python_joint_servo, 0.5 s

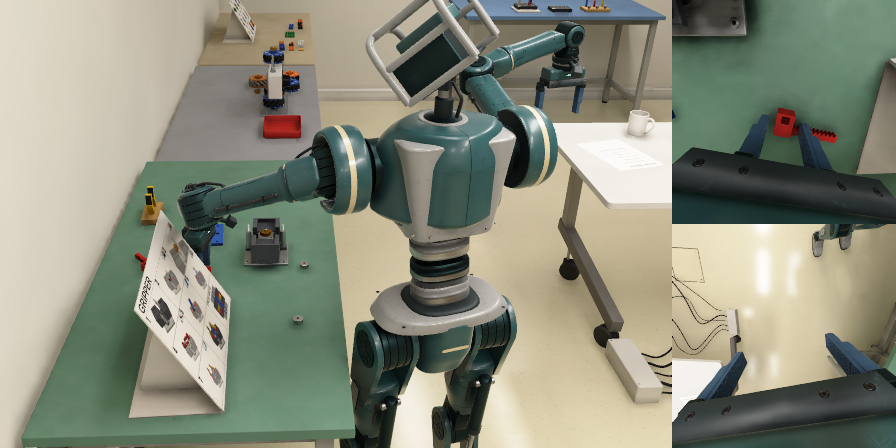R joints 103 2 77 82 79 104 94, 390 -546 395, 0 0 -100, 0 100 0, 110. L joints 51 56 -69 68 -105 71 -110, 479 445 29, 0 -1 -100, -87 49 0, 42. Torso joints 501. Base. Camera -1226 674 1046, 83 -30 -46, -33 -94 1
right.servo_j([1.790, 0.029, 1.346, 1.426, 1.379, 1.814, 1.638])
right.gripper.move(0.110)
left.servo_j([0.882, 0.982, -1.204, 1.183, -1.826, 1.232, -1.912])
left.gripper.move(0.042)
torso.move(0.501)
base.move(0.000, 0.000, 0.000)

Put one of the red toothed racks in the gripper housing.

left.gripper.move(0.010)
